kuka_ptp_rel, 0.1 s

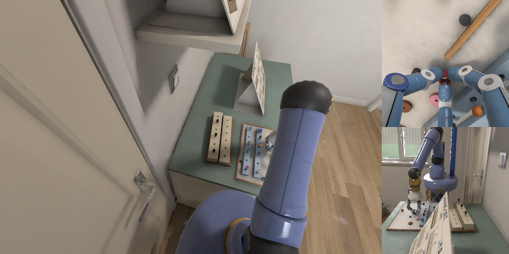R joints -3 49 -22 101 28 36 -133, 523 -112 31, 0 0 -100, -13 99 0, 11, tips 0 -13 146, 11 6 146, -13 7 146. Torso joints 586. Base. Camera 11 172 782, 57 17 -80, 28 -96 0

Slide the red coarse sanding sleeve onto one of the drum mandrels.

PTP_REL {A1 -0.23, A2 -0.78, A3 -0.29, A4 0.21, A5 -0.40, A6 0.56, A7 0.29}
GRIP(0.0)
